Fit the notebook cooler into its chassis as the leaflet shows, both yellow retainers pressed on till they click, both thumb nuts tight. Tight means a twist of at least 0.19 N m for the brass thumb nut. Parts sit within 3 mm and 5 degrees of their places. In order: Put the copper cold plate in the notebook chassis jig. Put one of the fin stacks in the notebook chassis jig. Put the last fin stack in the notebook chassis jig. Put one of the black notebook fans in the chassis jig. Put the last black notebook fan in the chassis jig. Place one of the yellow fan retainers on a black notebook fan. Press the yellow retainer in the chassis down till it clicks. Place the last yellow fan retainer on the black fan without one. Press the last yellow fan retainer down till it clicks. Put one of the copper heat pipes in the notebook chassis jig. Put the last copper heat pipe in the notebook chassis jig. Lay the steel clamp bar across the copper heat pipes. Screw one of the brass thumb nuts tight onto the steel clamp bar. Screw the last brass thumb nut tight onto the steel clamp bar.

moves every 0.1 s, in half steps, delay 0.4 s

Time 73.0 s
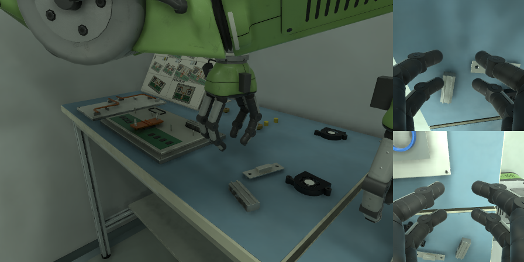C523 R554544302500600501422500438029t518477647i518523647m482523647r482477647e478493312 L516551363500600501589500545035t518526647i518474647m482474647r482525646e441500380

R483498473500502500500 L502520490
R489496486 L500514500
hold
R498498499
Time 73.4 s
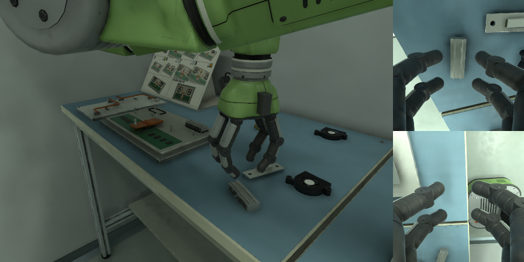C523 R548543284500600500422500438029t518477647i518523647m482523647r482477647e476491310 L520555346499600501593500536035t518526647i518474647m482474647r482525646e448496371

hold
hold
hold
hold
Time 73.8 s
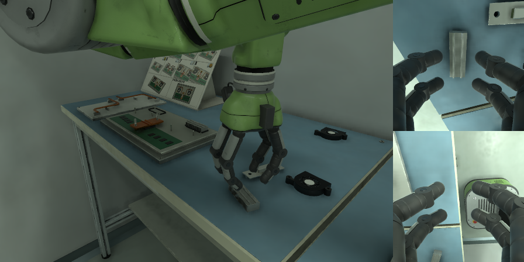C523 R546543280500600501421500439029t518477647i518523647m482523647r482477647e475491309 L521558345500600501594500535035t518526647i518474647m482474647r482525646e448496371

R495496502 L495498502
R494496504 L494498504
L497498503
hold
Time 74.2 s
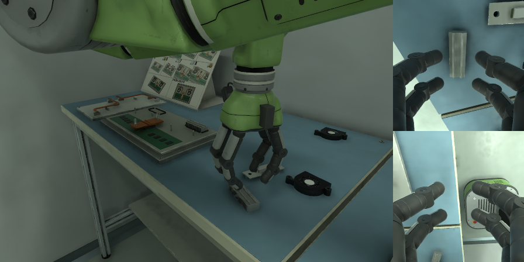C523 R546543280500600500421500439029t518477647i518523647m482523647r482477647e475491309 L521558345500600501594500535035t518526647i518474647m482474647r482525646e448496371

hold
L497504501
L496512500
L496524500498498499500
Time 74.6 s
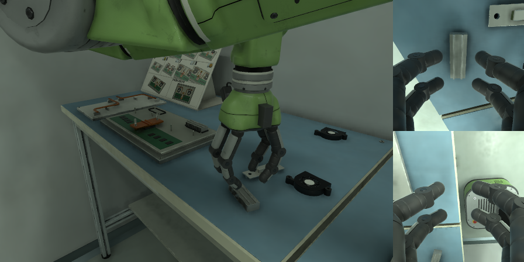C523 R546543281500600500421500439029t518477647i518523647m482523647r482477647e475491309 L521558345500600501594500535035t518526647i518474647m482474647r482525646e448496371

L496532498
L496532500
L497526501
L497518501
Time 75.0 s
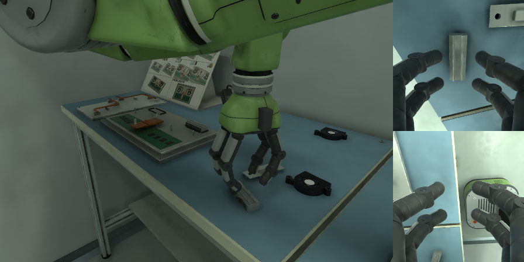C523 R546543281500600500421500439029t518477647i518523647m482523647r482477647e475491309 L521560345500600501594500535035t518526647i518474647m482474647r482525646e448496371

L498510499
hold
L496500500
Lt500497500i500503500m500503500r500498500
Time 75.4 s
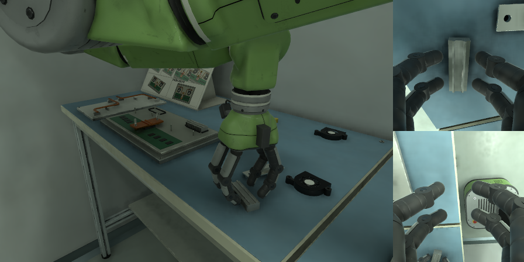C523 R546543281500600500421500439029t518477647i518523647m482523647r482477647e475491309 L520567345500600500593500535035t518526647i518474647m482474647r482525646e448497371

Lt500492500i500509500m500509500r500492500
Lt500488500i500512500m500512500r500488500
Lt500496499i500506498m500506498r500495499
Lt500499500i500501500m500501500r500499500
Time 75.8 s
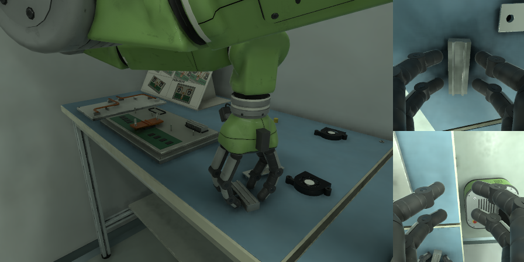C523 R546543281500600500421500439029t518477647i518523647m482523647r482477647e475491309 L520568345500600500593500535035t518526647i518474647m482474647r482525646e448497371

Lt500495498i500509497m500509497r500492497
Lt500488496i500516494m500516494r500484494
Lt500485494i500522491m500521491r500479491
L497496501r500480492
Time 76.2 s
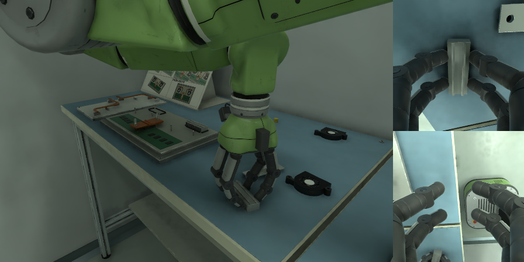C523 R546543281500600500421500439029t518477647i518523647m482523647r482477647e475491309 L520568345500600500594500535021t518519647i518481647m482481647r482519647e448497371

L497490501i500520492
L498480499m500519492
L498464499
L497450501
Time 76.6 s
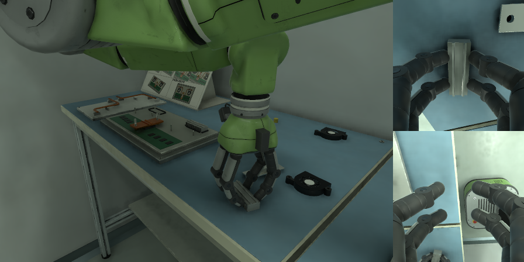C523 R546543281500600500421500439029t518477647i518523647m482523647r482477647e475491309 L520568345500600500594500535018t518517646i518483646m482483646r482518646e448497371

L497454501
L496466500
hold
L497494501
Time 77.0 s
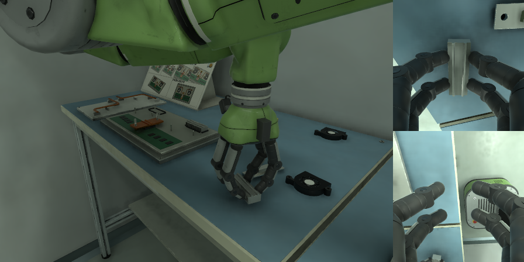C523 R546543281500600500421500439029t518477647i518523647m482523647r482477647e475491309 L521562345500600500594500535018t518517646i518483646m482483646r482518646e448497371

hold
hold
L494488504
L490480513
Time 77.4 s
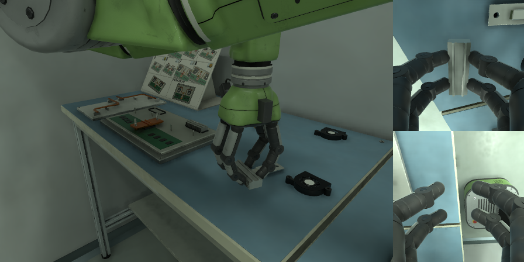C523 R546543281500600500421500439029t518477647i518523647m482523647r482477647e475491309 L520556345500600500594500535018t518517646i518483646m482483646r482518646e447496371

L480476537500496500500
L468476563500494500500
L459482580500494500500
L451490592502492501500
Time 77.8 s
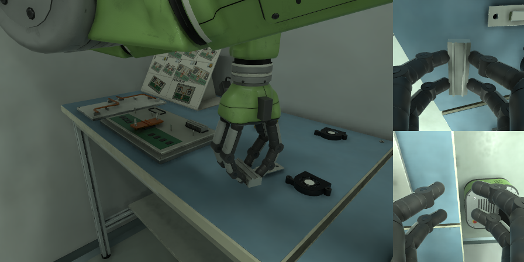C523 R546543281500600500421500439029t518477647i518523647m482523647r482477647e475491309 L520555346500600500594500535018t518517646i518483646m482483646r482518646e447496371

L449496598501492503500
L451498599501492503500
L452498597501492503500
L450500596502492501500
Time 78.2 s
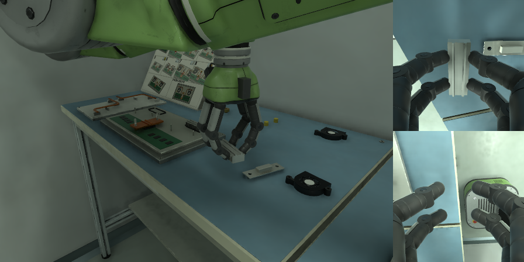C523 R546543281500600500421500439029t518477647i518523647m482523647r482477647e475491309 L513551359501600500592499539018t518517646i518483646m482483646r482518646e440501378

L451500599502490501500
L451500599502490501500
L451500599501492503500
L449500598501492503500
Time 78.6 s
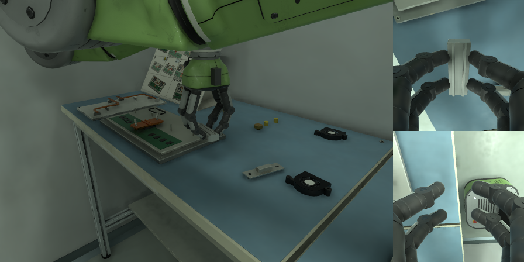C523 R546543281500600500421500439029t518477647i518523647m482523647r482477647e475491309 L503550380500600499589500545018t518517646i518483646m482483646r482518646e430505386

L449500598502492501500
L449500598502492501500
L451500599502492501500
L451500599502492501500
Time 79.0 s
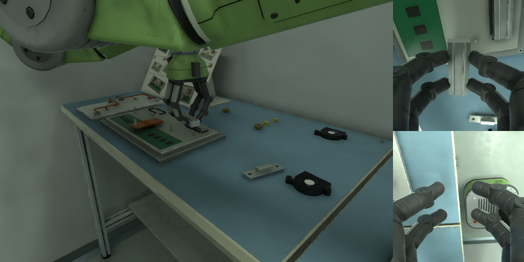C523 R546543281500600500421500439029t518477647i518523647m482523647r482477647e475491309 L493550401500600499586500551018t518517646i518483646m482483646r482518646e420507392

L449500598504492502500
L449500598504490502500
L451502599502490501500
L452504597502492501500
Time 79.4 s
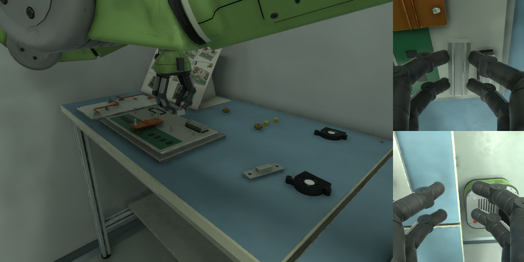C523 R546543281500600500421500439029t518477647i518523647m482523647r482477647e475491309 L483550421501600499583500556018t518517646i518483646m482483646r482518646e413507396

L453508589502492501500
L459514578502494501500
L467524560502496501500
L478528541502496501500
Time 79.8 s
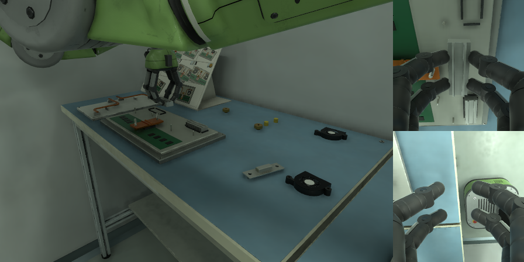C523 R546543281500600500421500439029t518477647i518523647m482523647r482477647e475491309 L473551442500600500579500561018t518517646i518483646m482483646r482518646e411507400

L488526519
L495518507
L498508499
L498502499
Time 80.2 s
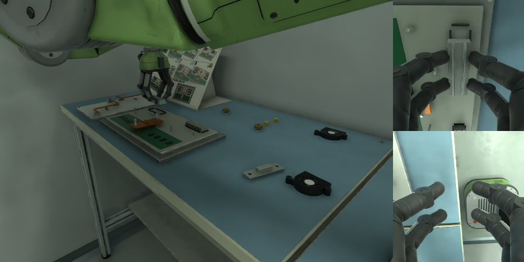C523 R546543281500600500421500439029t518477647i518523647m482523647r482477647e475491309 L466554456500600500577500564018t518517646i518483646m482483646r482518646e411507404

hold
hold
L499506497
L500512496
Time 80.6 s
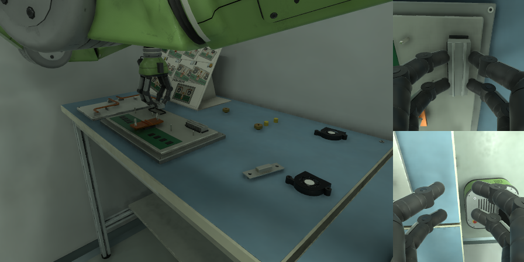C523 R546543281500600500421500439029t518477647i518523647m482523647r482477647e475491309 L464558459500600500576500565018t518517646i518483646m482483646r482518646e411508405

L500516496
L499516497
L498512499501500498500
L498508499
L498504499
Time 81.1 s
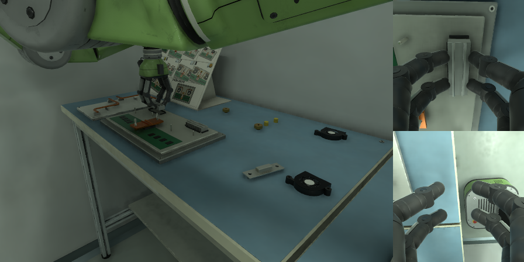C523 R546543281500600500421500439029t518477647i518523647m482523647r482477647e475491309 L465560458499600501576500565018t518517646i518483646m482483646r482518646e411509405

hold
hold
Lt500493498i500510497m500510497r500490497
Lt500499500i500501500m500501500r500499500e501488503
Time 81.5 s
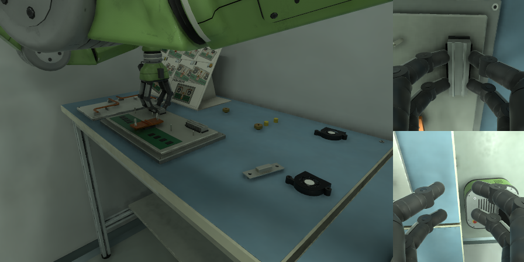C523 R546543281500600500421500439029t518477647i518523647m482523647r482477647e475491309 L465563458500600501576500565018t518517646i518483646m482483646r482518646e410510404

Lt500501500i500499500m500499500r500501500
Lt500502500i500499500m500499500r500501500
Lt500502499i500498499m500498499r500502499
Lt500502500i500498500m500498500r500502500
Lt500502500i500497500m500497500r500503500
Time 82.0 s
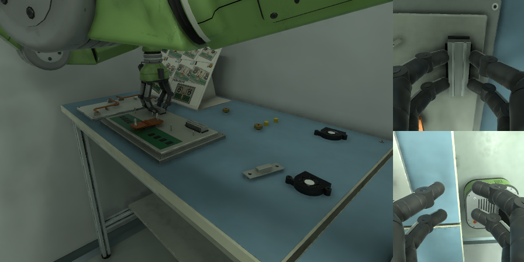C523 R546543281500600500421500439029t518477647i518523647m482523647r482477647e475491309 L465563458500600501576499565020t518518647i518482647m482482647r482519647e410509404

Lt500502500r500502500
R498500504500502500500t500494500i500505500m500505500r500494500 L498494499
R502502512500506500500t500489500i500511500m500511500r500489500 L498488499t500501500r500501500
R509502526500514500500t500484500i500516500m500516500r500484500 L496478500t500501500m500499500
R516504544500524500500t500484500i500517500m500517500r500483500 L492466503500498500500
R519508561500534500500 L479460513500490500500
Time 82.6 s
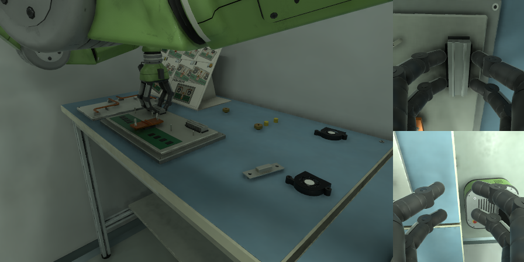C523 R546543281500600500421500439030t518477647i518523647m482523647r482477647e475491309 L465563458500600501576499565028t518522646i518478647m482478646r482522646e410509404

R524508571500540500500 L458462526500480500500
R523508578500544500500 L441468535497470501500
R520510580501544498500 L431472544497464501500
R517510581501546498500 L425476548500462500500
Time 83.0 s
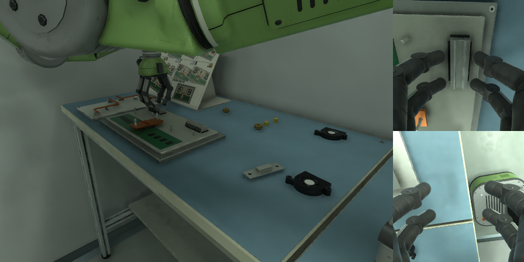C523 R549544288500600500413500450064t518460647i518539647m482540647r482461647e476492310 L464557459500600501575499566029t518523646i518478647m482477646r482523646e410508404

R517510581501546498500 L422478549500460500500
R513510580501546498500 L423480547499460502500
R510508578503544499500 L423482547499460502500
R504508580503544499500 L425482546499462502500
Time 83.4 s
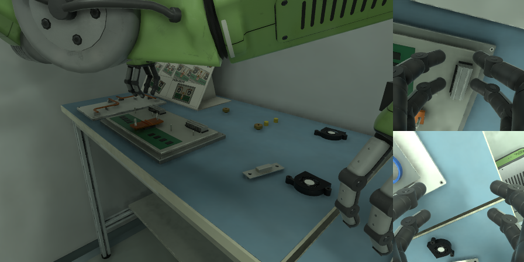C523 R554546305500600499402499480071t518457647i518543647m482544647r482456647e478495313 L451551467500600500558500581029t518523646i518478647m482477646r482523646e408506406

R500510581500544500500 L431482544501464503500
R493510582500546500500 L438484536502470501500
R488510582503544499500 L451488529500476500500
R485512579503542499500 L464490522500482500500
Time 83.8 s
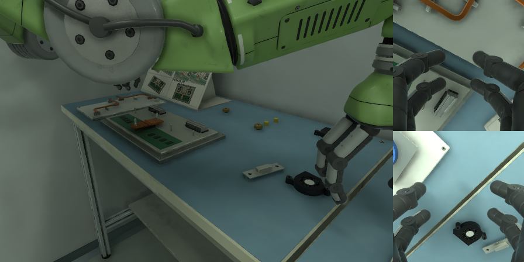C523 R557548322500600500401500514071t518457647i518543647m482544647r482456647e481498316 L435547477501600499532500595029t518523646i518478647m482477646r482523646e405504409

R487514571503538499500 L477492512501488503500
R491518557503532499500 L487496505501494503500
R491524540502524501500
R495522522502514501500
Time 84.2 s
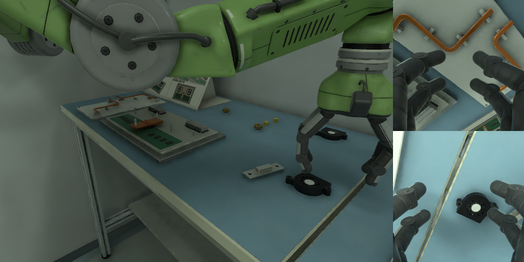C523 R555551340500600499411500545071t518457647i518543647m482544647r482456647e482501320 L423544485501600500511500599029t518523646i518478647m482477646r482523646e403503413

R497520507 L499498497500500500500
R498514499
hold
hold
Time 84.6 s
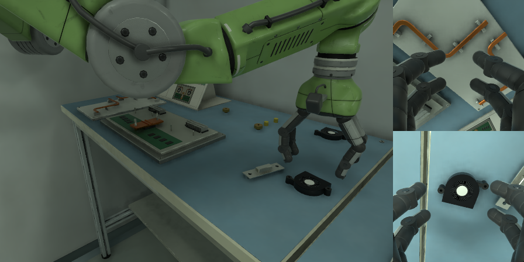C523 R553555352500600499422500563071t518457647i518543647m482544647r482456647e483504324 L421543486500600500507500600029t518523646i518478647m482477646r482523646e402502415

hold
hold
hold
R502500496 L502500496
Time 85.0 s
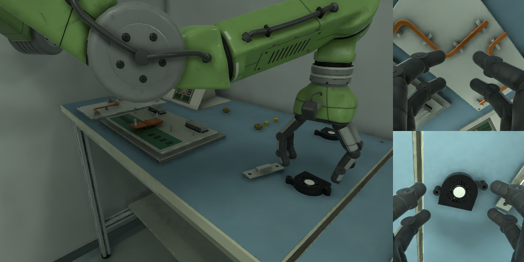C523 R553558352500600500423500564071t518457647i518543647m482544647r482456647e482505324 L421543486500600500507500600029t518523646i518478647m482477646r482523646e402502415

hold
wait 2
R499504497
R499512497
R499524497
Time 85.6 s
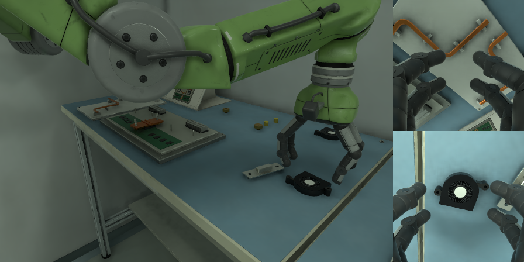C523 R554558352500600500423500564071t518457647i518543647m482544647r482456647e483505324 L421543486500600500507500600029t518523646i518478647m482477646r482523646e402502415

R499532497
R499532497
R498526499
R498518499
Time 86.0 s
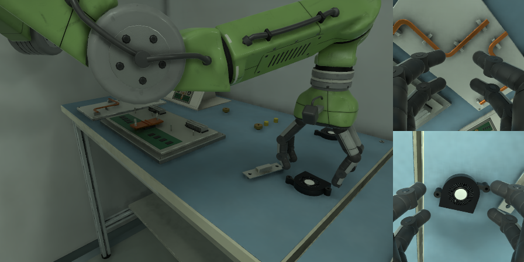C523 R554560352500600500423500564071t518457647i518543647m482544647r482456647e482506324 L421543486500600500507500600029t518523646i518478647m482477646r482523646e402502415

R498512499
hold
R499500497
hold
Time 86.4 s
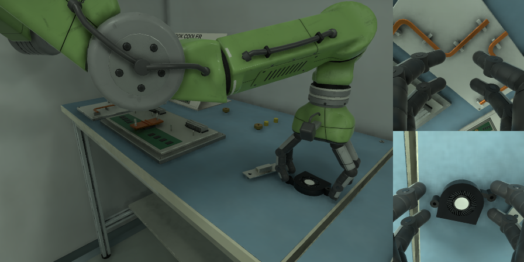C523 R554566352499600500423500564071t518457647i518543647m482544647r482456647e482507324 L421543486500600500507500600029t518523646i518478647m482477646r482523646e402502415

Rt500506500i500494500m500495500r500506500
Rt500511500i500489500m500489500r500511500
Rt500512500i500488500m500488500r500512500
Rt500512500i500488500m500488500r500512500
Rt500501500i500499500m500498500r500502500
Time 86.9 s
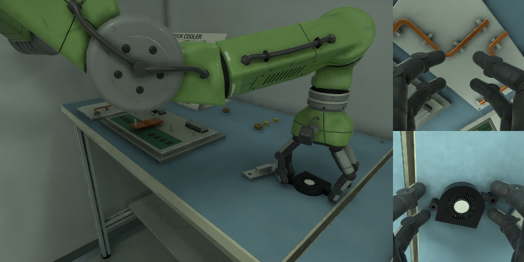C523 R554568352500600500423500564071t518457647i518543647m482544647r482456647e482508323 L421543486500600500507500600029t518523646i518478647m482477646r482523646e402502415

Rt500501499i500496499m500493499r500507499
Rt500504498i500491497m500486497r500514497
Rt500509497i500486496m500482495r500518495
Ri500489497m500482496r500518496
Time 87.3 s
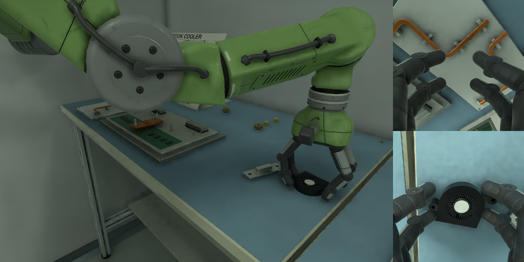C523 R554568352500600500423500564047t518469647i518532647m482536647r482465647e482508323 L421543486500600500507500600029t518523646i518478647m482477646r482523646e402502415

Rt500504499r500518496
Rt500501500m500485497
hold
R498496499
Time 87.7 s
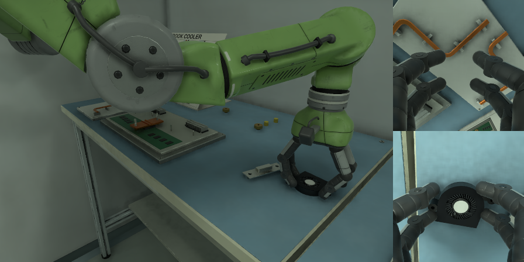C523 R554568352500600500423500564036t518474645i518526645m482534646r482465647e482508323 L421543486500600500507500600029t518523646i518478647m482477646r482523646e402502415

R498490499
R498480499
R498468499
R499458497
R499450497
R499454497
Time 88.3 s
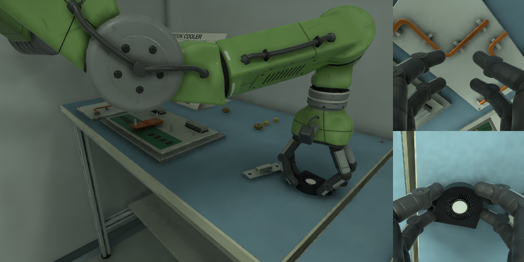C523 R554567352500600500423500564032t518476644i518525645m482533646r482464647e482508323 L421543486500600500507500600029t518523646i518478647m482477646r482523646e402502415

R498468499
R498482499
hold
hold
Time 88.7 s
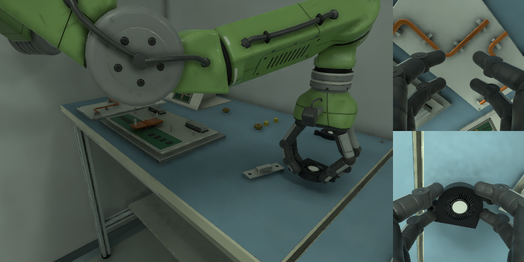C523 R553558352500600500423500564032t518476644i518525645m482533646r482464647e482506323 L421543486500600500507500600029t518523646i518478647m482477646r482523646e402502415

hold
R492498509
R482498523
R466498542
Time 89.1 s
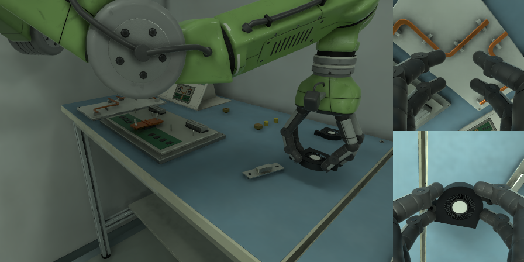C523 R553554352500600500423500564032t518476644i518525645m482533646r482464647e483504324 L421543486500600500507500600029t518523646i518478647m482477646r482523646e402502415

R450498561498498499500
R436498577
R430496585
R429496589502498501500
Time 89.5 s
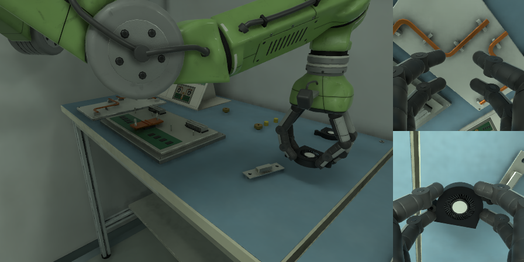C523 R551554355500600500423500564032t518476644i518525645m482533646r482464647e482504324 L421543486500600500507500600029t518523646i518478647m482477646r482523646e402502415

R428498586502498501500
R426498586502498501500
R426496586
R426496586502498501500
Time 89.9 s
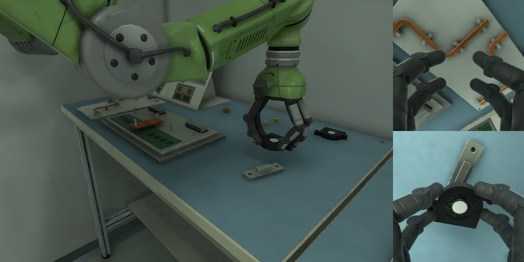C523 R538553372501600499422501563032t518477644i518525645m482533646r482464647e477505327 L421543486500600500507500600029t518523646i518478647m482477646r482523646e402502415

R422498584
R422496584502498501500
R421496581
R420496579502498501500
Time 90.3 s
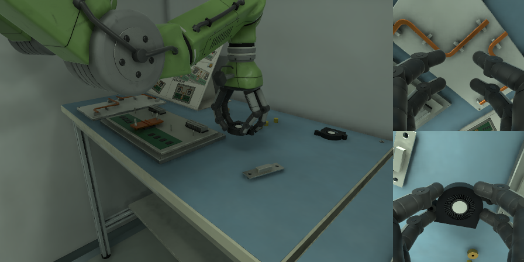C523 R522553391501600499421502562032t518477644i518524645m482533646r482464647e474506332 L421543486500600500507500600029t518523646i518478647m482477646r482523646e402502415

R418496578i500494499
R417496575502498501500
R414496574
R411496570502498501500
